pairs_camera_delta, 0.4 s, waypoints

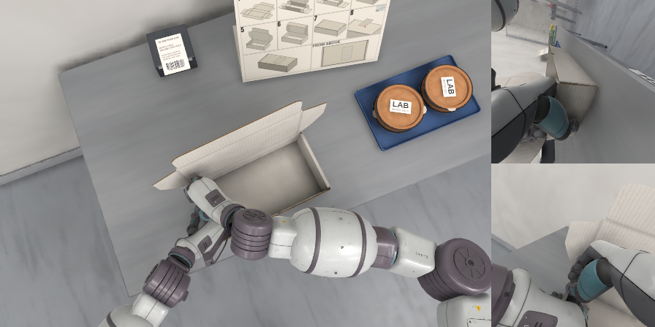R -124 103 976, -27 21 94, -52 -85 5, 8, tips 25 47 152, 30 75 155, 5 75 154. L -120 132 1042, -25 -50 83, -92 39 -4, 4, tips 20 -46 152, 29 -71 154, 6 -71 153. Base. Camera 1079, 0 -18 -98

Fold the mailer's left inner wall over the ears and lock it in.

R: position x=-1 y=+2 z=+28 rotation rx=+0.3 ry=+0.4 rz=+0.2 grip=+12 thumb thumb_x=-8 thumb_y=-13 thumb_z=+3 middle middle_x=+1 middle_y=+0 middle_z=+0 | L: position x=+0 y=-1 z=+1 rotation rx=-0.2 ry=+0.1 rz=+0.0 grip=-4 thumb thumb_x=+3 thumb_y=-10 thumb_z=-3 index index_x=+0 index_y=+9 index_z=-3 middle middle_x=+0 middle_y=+4 middle_z=-1 | base forward=+0 left=+0 turn_left=+0.0
